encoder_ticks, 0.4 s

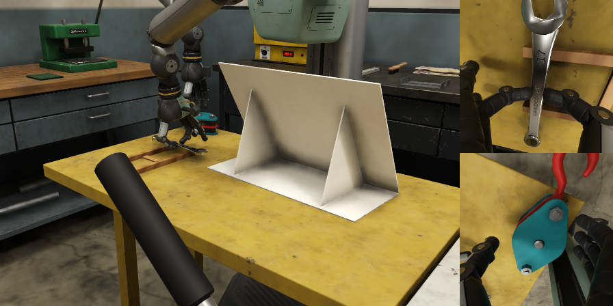R joints 96 39 -120 140 -69 -17 -41, 308 -177 940, 0 0 -100, -67 -74 0, 99, tips 0 -59 145, 23 58 147, 0 58 147, -23 58 147. L joints 87 12 -114 94 -63 5 12, 434 12 881, -16 -6 -98, 92 34 -17, 11, tips 0 17 129, 23 -78 145, 0 -12 132, -23 -83 144. Torso joints 825. Base. Camera 864 1139 1263, -44 -84 -32, -89 46 0
3143,2493,679,3646,1266,1857,1583,99,0,-59,145,23,58,147,0,58,147,-23,58,147,3037,2187,751,3120,1328,2101,2184,11,0,17,129,23,-78,145,0,-12,132,-23,-83,144,825,0,0,2048

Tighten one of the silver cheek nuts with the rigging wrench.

3143,2493,679,3645,1266,1857,1582,100,0,-60,145,23,58,147,0,58,147,-23,58,147,3030,2182,748,3113,1330,2095,2184,0,0,14,128,23,-78,145,0,-7,129,-23,-86,142,825,0,0,2048
